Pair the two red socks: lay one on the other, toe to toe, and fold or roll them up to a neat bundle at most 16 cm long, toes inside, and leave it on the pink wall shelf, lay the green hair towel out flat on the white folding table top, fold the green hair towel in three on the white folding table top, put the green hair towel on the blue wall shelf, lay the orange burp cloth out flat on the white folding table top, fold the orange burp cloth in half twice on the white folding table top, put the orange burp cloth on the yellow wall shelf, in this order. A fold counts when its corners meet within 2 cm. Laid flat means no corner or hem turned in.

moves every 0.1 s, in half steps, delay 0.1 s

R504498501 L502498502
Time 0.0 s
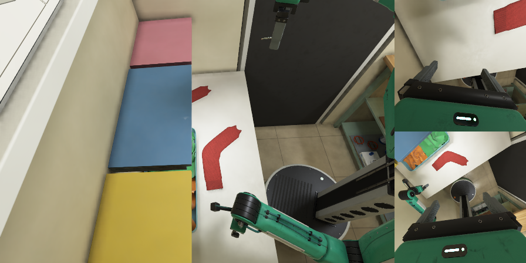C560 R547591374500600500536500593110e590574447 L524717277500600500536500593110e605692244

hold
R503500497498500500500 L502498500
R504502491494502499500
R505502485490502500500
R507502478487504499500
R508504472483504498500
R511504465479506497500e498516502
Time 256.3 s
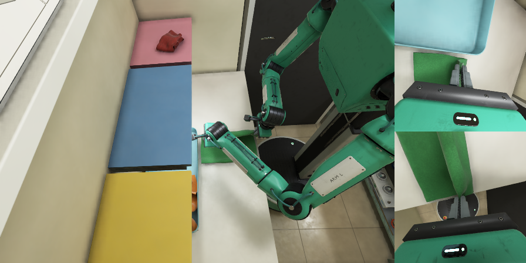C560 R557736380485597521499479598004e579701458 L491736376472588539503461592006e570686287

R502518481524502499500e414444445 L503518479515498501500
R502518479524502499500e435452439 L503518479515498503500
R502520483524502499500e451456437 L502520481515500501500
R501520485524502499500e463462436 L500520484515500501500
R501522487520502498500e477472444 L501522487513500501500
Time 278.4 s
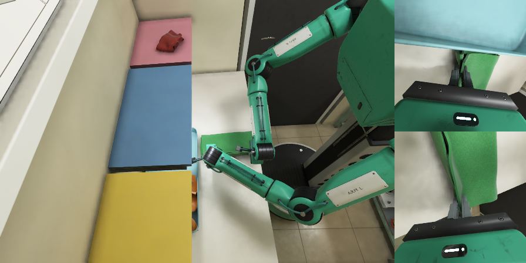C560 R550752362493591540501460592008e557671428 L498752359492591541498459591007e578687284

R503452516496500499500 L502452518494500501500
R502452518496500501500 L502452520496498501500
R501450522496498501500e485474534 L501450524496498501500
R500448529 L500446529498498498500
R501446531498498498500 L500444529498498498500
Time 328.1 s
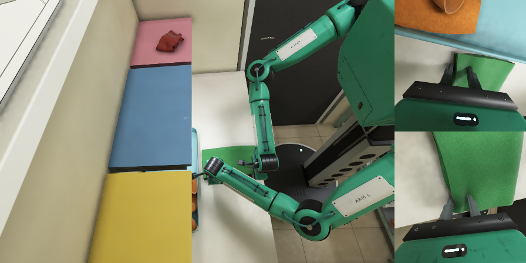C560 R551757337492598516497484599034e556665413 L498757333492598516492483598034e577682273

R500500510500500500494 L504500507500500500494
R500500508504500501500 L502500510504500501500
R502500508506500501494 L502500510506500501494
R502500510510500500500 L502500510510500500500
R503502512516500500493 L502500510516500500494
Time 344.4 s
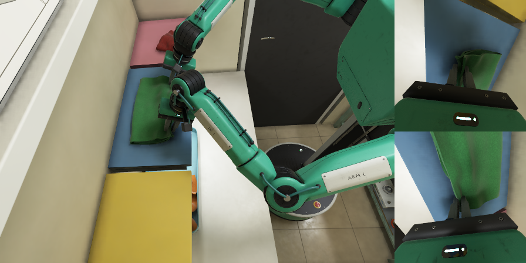C560 R463656396459591494409459504006e547592469 L464656343460591493408460498015e547643287

R514496499499500488500 L514492499502500489500
R516492498498500492532 L516490498501500494516
R516490500499500494500 L516490500499500496500
R518486500499500496505 L518488500499500496505
R518484500500500500500 L518484500500500502500
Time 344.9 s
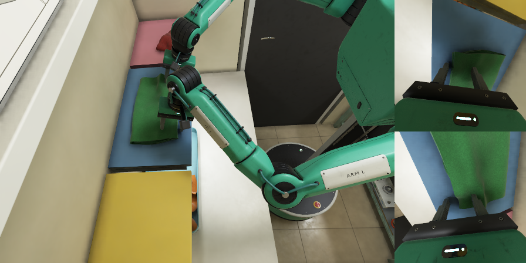C560 R466655396468594494405468504056e546592468 L467654343468595493405468498056e546641289

R518478500501500506505 L518480498499500506505
R518472500502500510500 L518474498500500508500
R520466498500500510504e510478508 L518468500500500510504
R520462500500500510500 L520462500500500510500e499490488
R518458500500500508500 L520460498500500508500
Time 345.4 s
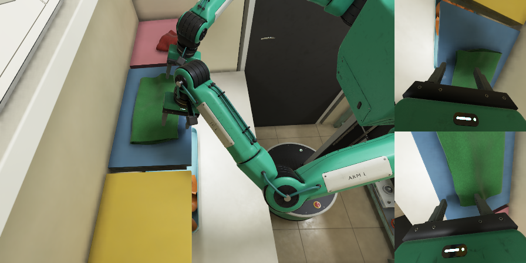C560 R470649396463593494407463504070e549588472 L471649343464593493407463498070e547641287

R512472499 L512470499
R506490499500500502500 L506488501500500502500
hold
hold
hold
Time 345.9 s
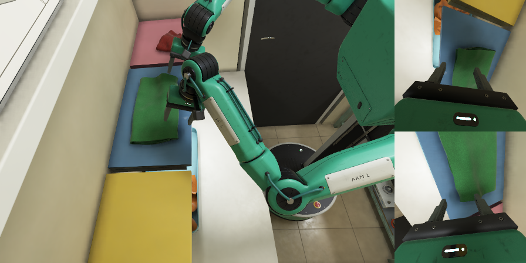C560 R472644396459591494409460504070e551585473 L473643343460591493409460498070e547640285

L504498499
R506496499 L505498497
R506496499 L505498495
R506496499
hold
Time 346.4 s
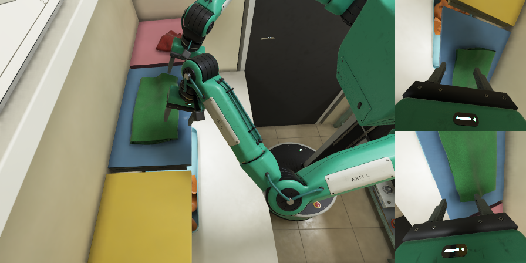C560 R473644396459591494409460504070e551585474 L473644343460591493409460498070e547640284

hold
R503502503503500512496
R501506506504500526492
R504508507503500532500
R504508507503500532496
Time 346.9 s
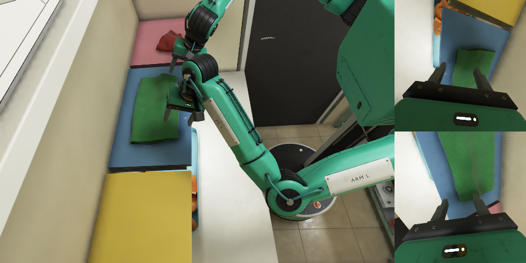C560 R473645396452588496412452503062e552584475 L473644343460591493408460498070e547640284

R504508507505500530500 L502498500
R502510508505498530496
R501510506503498530500
R503510505503500532496e500514508
R504508507503500532500
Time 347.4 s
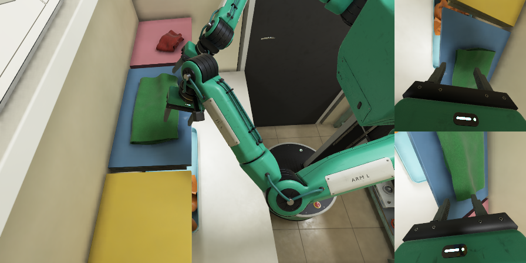C560 R473647398430571497429430501054e554586480 L473644343460591493409460498070e547640284

R503508505504500528500
R503504503504500518500
R502500500502500508500
hold
hold
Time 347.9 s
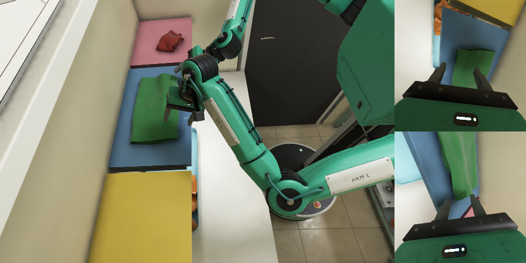C560 R473649400417556499444417499050e554589482 L473644343460591493409460498070e547640284

R503504485500500500503 L504498499
R502510473500500500503
R499512469500500500503
R496510474500500500496
R498508480
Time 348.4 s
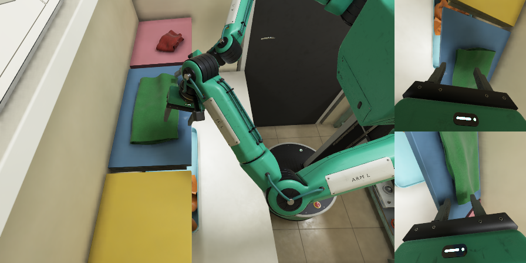C560 R472651396417556499444417499050e551591478 L473644343460591493409460498070e547640284

R497504486
R490500494e492500483
R481500498
R473500500
R469498499
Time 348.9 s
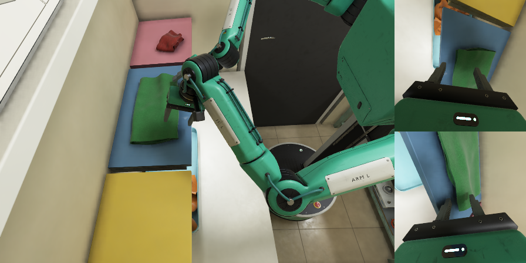C560 R469652393417556499444417499046e549591475 L473644343460591493409460498070e547640284

R471498500
R480498500
R492492500
R498484500
R504476499
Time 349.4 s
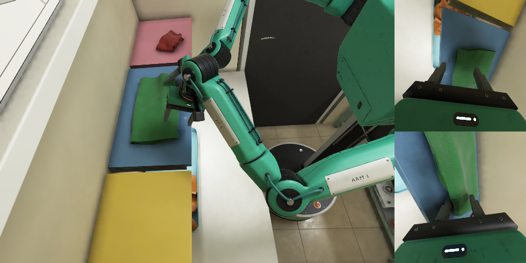C560 R463652393417556499444417499046e548592473 L473644343460591493409460498070e547640284

R506470499
R506472499
R506478499500500500485
R506490499
R508498500500500500480e499496496
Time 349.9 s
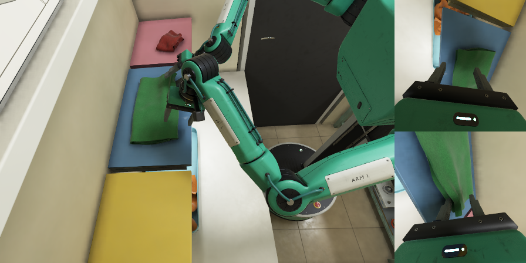C560 R464646392417556499444417499035e549589473 L473644343460591493409460498070e547640284

R510504500
R512504499500500502485
R512506499
R510504500500500500500
hold
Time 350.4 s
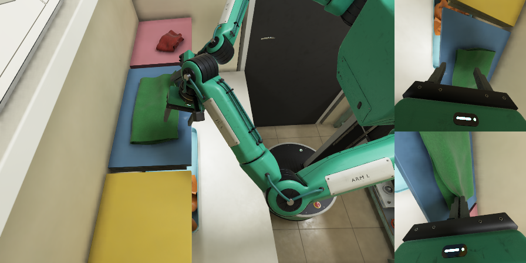C560 R465647392417556499444417499003e550589474 L473644343460591493409460498070e547640284

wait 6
R502498500
hold
hold
hold
R500494500501500494500
R496488501500500490500
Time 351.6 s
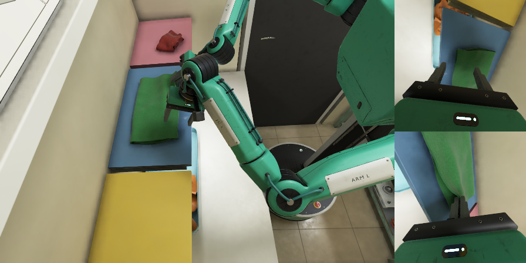C560 R466648392417556499444417499003e550589474 L473644343460591493409460498070e547640284

R492478500499500488500
R487474499499500488500
R481464498499500486500
R477458499501500485500
R473454500501500485500
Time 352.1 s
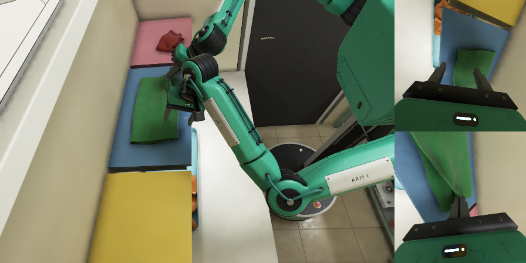C560 R462641393425566498434425499003e550585472 L473644343460591493409460498070e547640284

R471454500499500488500e496482474
R484468500
R496486499
hold
hold
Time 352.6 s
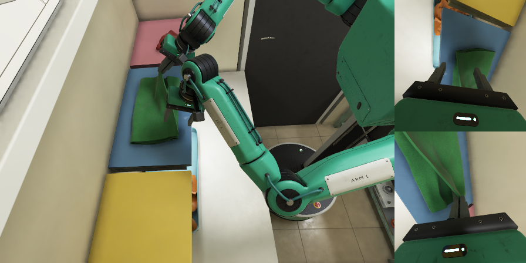C560 R457634392429571498429429499003e550581468 L473644343460591493409460498070e547640284

hold
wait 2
R504498499502500498500
hold
R504496499500500500500
hold
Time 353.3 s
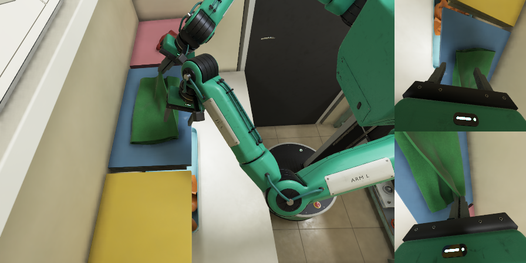C560 R457634392430571499429430499003e550581468 L473644343460591493409460498070e547640284

R504498501
R513506501500500502500
R520514500
R524518499501500504500
R524520499499500504500
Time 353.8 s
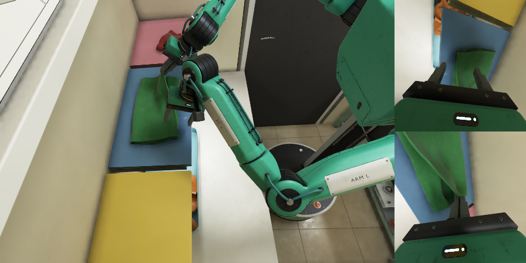C560 R459636392428570499430428499003e550582469 L473644343460591493409460498070e547640284

R522522499499500504500
R520524500501500504500
R520526500501500506500
R520530500499500506500
R521534502499500506500
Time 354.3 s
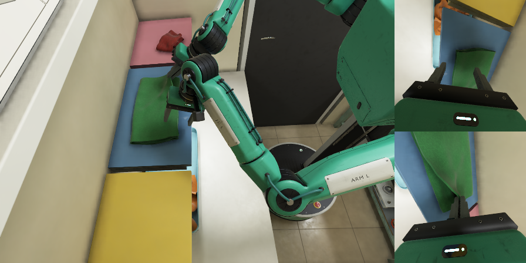C560 R464643392425566499434425499003e550584472 L473644343460591493409460498070e547640284

R519532502499500506500e494516501
R514526499499500506500
R512518497499500506500
R508510498501500504500
R504500499500500502515
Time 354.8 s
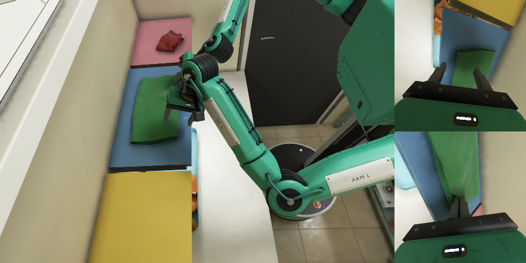C560 R467650393422562498438422499003e550588473 L473644343460591493409460498070e547640284

R500496500500500500510
R500492500500500500523
R498488500
R498484500500500500518
R502484500
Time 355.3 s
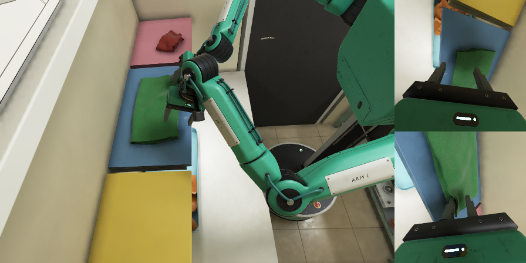C560 R466649393422562498438422499034e550588473 L473644343460591493409460498070e547640284

R508486500500500502509
R515488503
R522488505500500500508
R528486508
R533486509500500500509
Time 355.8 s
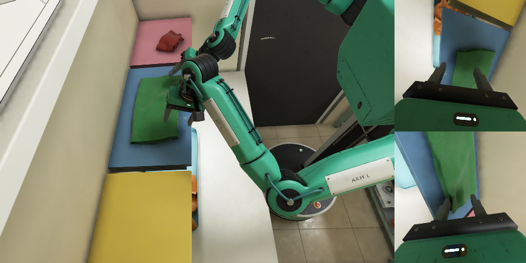C560 R469646394421562498438421499051e551586475 L473644343460591493409460498070e547640284

R537488510
R539490510e511490514
R526492506
R513496501
hold
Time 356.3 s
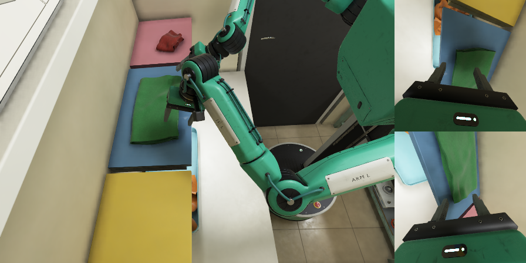C560 R477644396421562498438421499060e554584479 L473644343460591493409460498070e547640284

hold
hold
hold
R517500504 L524498499500500510503
R533504509 L544498496500500520495
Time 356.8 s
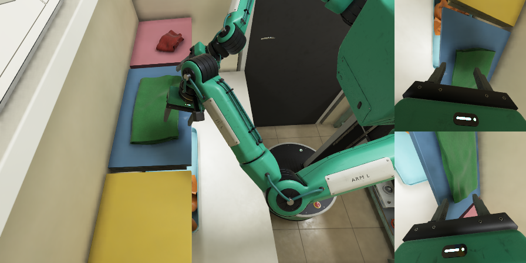C560 R477644396421562498438421499060e554584480 L473644343459591493409459498070e547640284

R544504513 L556498496499500525500
R544504513 L557496498499500525491
R542506513 L553498498499500523500
R538508514 L549500497501500522500e519522467
R538506512e509498514 L549500497501500522500
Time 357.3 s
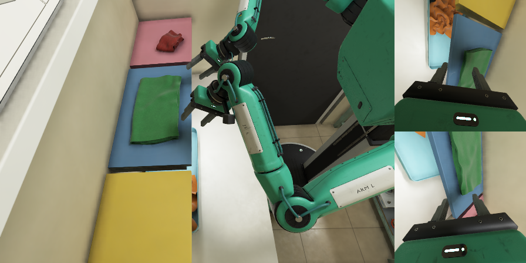C560 R487646399421562498438421499060e557585485 L487643342441580493420440499062e553648276

R537504510 L548500495501498522500
R526500505 L534498497499500515500
L516500498499500504503
R502498502 L502498500500500500500
hold
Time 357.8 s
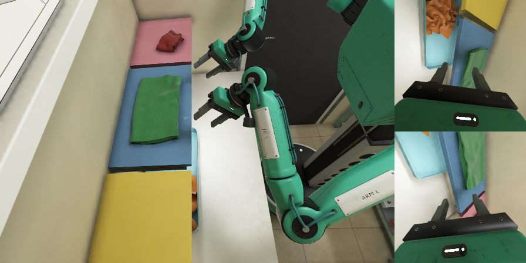C560 R493647401421562498438421499060e559584488 L495644342431572492428431499065e557651270

L502498500500500500495
hold
hold
hold
hold
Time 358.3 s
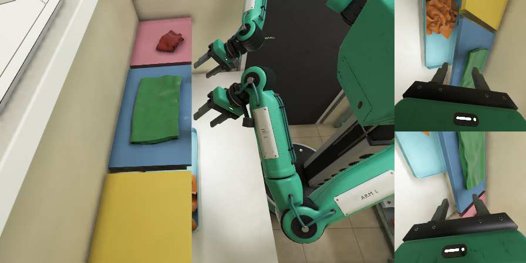C560 R493647402421562498438421499060e559584488 L494643342431572492428431498060e557651270

hold
hold
L500500500
hold
hold
hold
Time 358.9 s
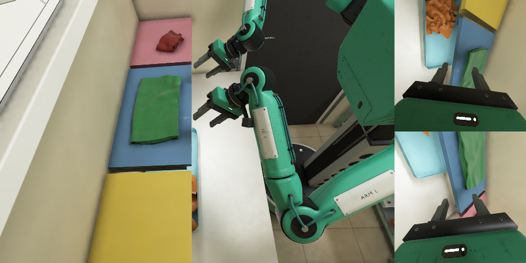C560 R493647402421562498438421499060e559584488 L494644342431572492428431498060e557651270

R478506495500500500495 L475508497502500500495
R453514492500500498490 L447516493502502498490
R442516488 L435522492503504497500
R446514489502500498495 L437520494504504499495e498498500
R455510492502500498500e484506473 L448516495504504499500
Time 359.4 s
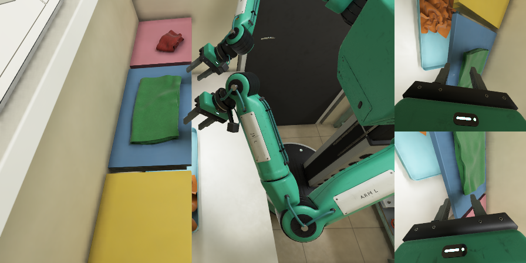C560 R483650400422563499437422499045e556586485 L483648341432573495427432498045e557652271

R462508494500500498495 L456510495504504499495
R466504495 L462508496504504499500
R470502496500500498500 L465504498504502499500
R473502498 L471504498
R477500499 L475502497
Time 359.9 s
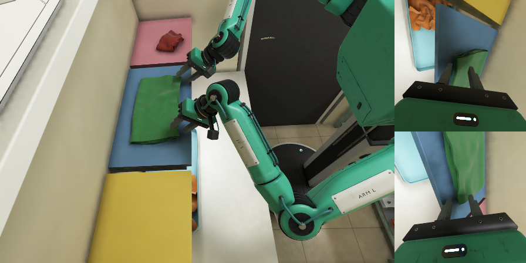C560 R473652398424564499436424499040e553588480 L472651340433574499426433498040e556652272

R484500500 L481500498500502500500
R488496501 L485498499
R494492501 L488496501e495490505
R498488498 L490494500
R500484498 L492494500
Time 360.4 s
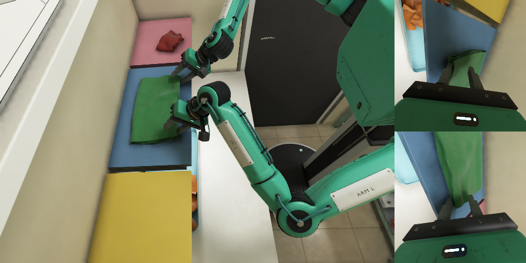C560 R469651399424565499435424499040e552589478 L466651340433575499425433499040e554651273

R498482500 L496494501
R496480501 L500488500
R494482499 L502484500
R494486499e498492490 L504484499
R496490499500500500486 L504486499500500500486
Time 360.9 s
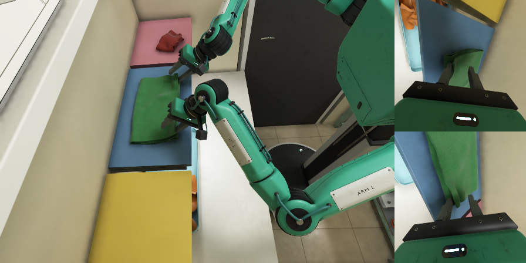C560 R467647398424564499436424499040e552587478 L465649340433575499425433499040e554649274

R500496500 L506492499
R506500499500500500474 L508498500500500500474
R510504500 L512502499
R513504501500500500487 L514502499500500500493
R513504501 L512502499500500500493
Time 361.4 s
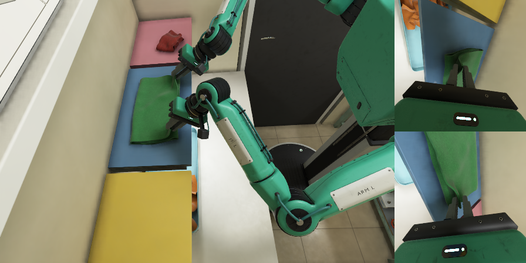C560 R467647398424565499435424499004e552586478 L467648340434575499425433499004e553649274

R510502500 L510502500
hold
hold
hold
R504498499
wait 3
R500482500500500498500 L500480500500500502500
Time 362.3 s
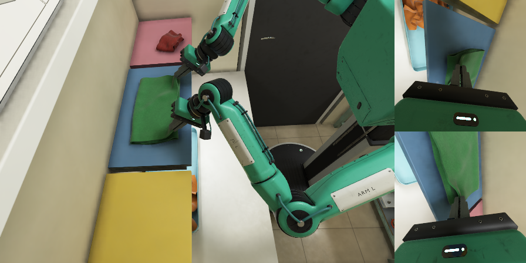C560 R469648398424565499435424499003e553586478 L468649340434575499425434499003e554650273

R494466499499500496500 L496462499501500504500
R485454499501500494500 L489452498e487470507
R481452498501500494500 L483452498499500504500
R475450499501500494500 L477450497
R469450501501500494500 L470450496501500504500
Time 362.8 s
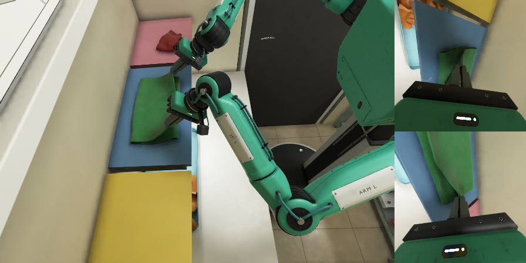C560 R465640398426567499433426499003e553582477 L465640339432573499427432499003e552645274

R459444501501500494500 L462442496
R451440501499500494500e491484467 L454438498
R445442502499500494500 L446442498
R441450503 L440450499e477446536
R443464502 L442464499
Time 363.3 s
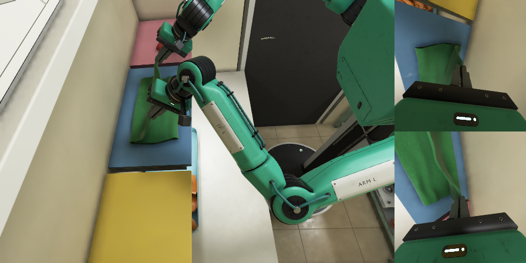C560 R454626398430572499428430499003e552578471 L454626339431572500428431498003e547635280

R447474500500500500500 L449476499
R452482498 L453486500
R455486500 L455486500
R459490499 L459490499
R463494500e482514457 L465492500
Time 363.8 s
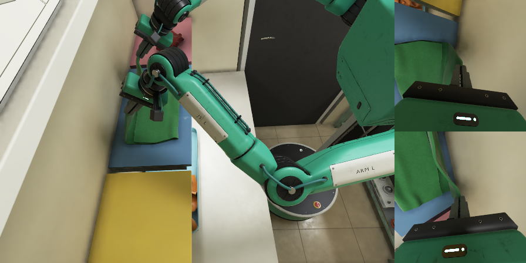C560 R439620398431572499428431499003e548580461 L440621338431572500428431498003e543625289

R479498498 L479496498
R494496499
hold
hold
hold
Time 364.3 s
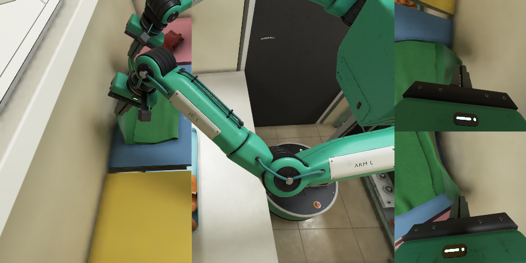C560 R433620398431572499428431499003e546581457 L434620338431572500428431498003e542622292

hold
hold
hold
hold
hold
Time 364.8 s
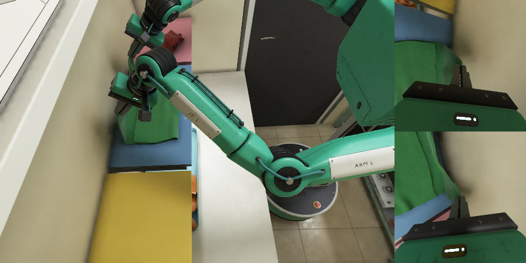C560 R433620398431572499428431499003e546581457 L434620338431572500428431498003e542622292

hold
hold
hold
hold
hold
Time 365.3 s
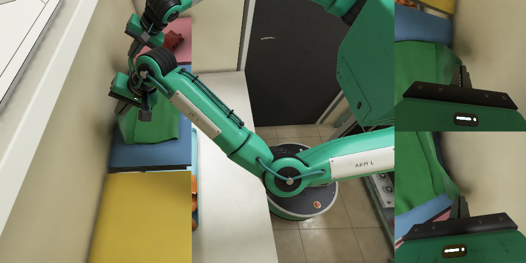C560 R433620398431572499428431499003e546581457 L434620338431572500428431498003e542622292

hold
hold
hold
R525504501501500504500 L525504501
R545510500499500506500 L545510500
R557514500500500508500 L557516500e508528470
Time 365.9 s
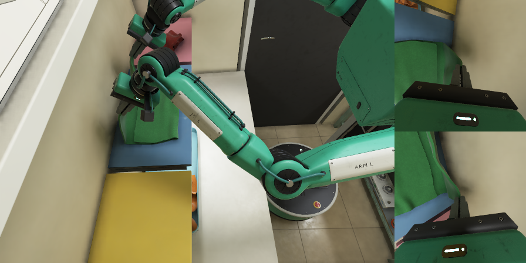C560 R436621398429571499429429499003e547581458 L437621338431572500428431498003e542623291

R556514502500500508500 L555516500
R549520501500500510500 L549522501
R543526501500500510500 L543526501
R541530499500500510500e509504521 L541530499
R539532502500500510500 L541534499498500502500
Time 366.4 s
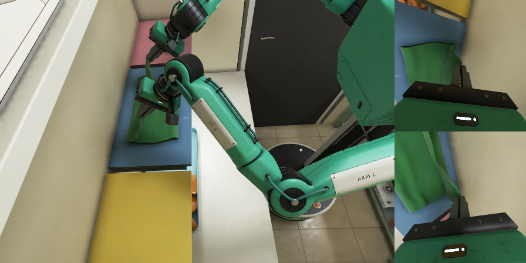C560 R448626399423564499436423499003e551579469 L449626339430572500428430498003e546632283

R541534499501500512500 L539540500
R539540502501500512500 L537542500500500502500e516534478
R535544500501500512500 L533540501501500504500
R527548502501500512500 L527540500
R520550500500500508500 L520536500
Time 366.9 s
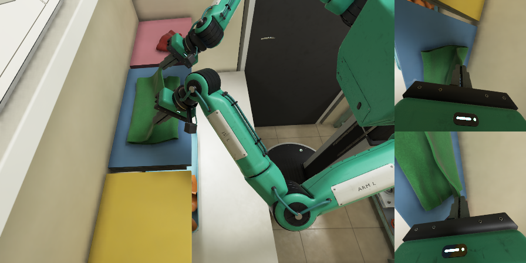C560 R457637399417556499444417499003e553583475 L458637339428570499430428499003e550641276

R516552500e490528500 L516534500
R513546501 L512528499
R510542500 L510522500
R504534499 L504518499
R498526500 L498514498
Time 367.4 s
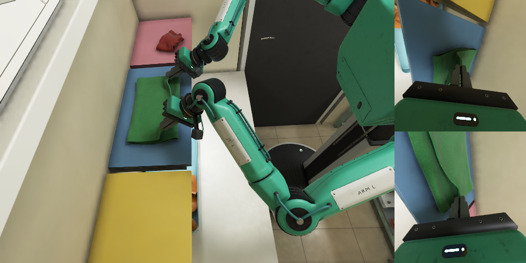C560 R460649399416554499446416499003e551589477 L461645339428570499430428499003e553647274

R490518500500500502500 L494508499
R488516501 L492506500
R488510501 L492504500
R492504500 L494500499
R496492499 L498494500
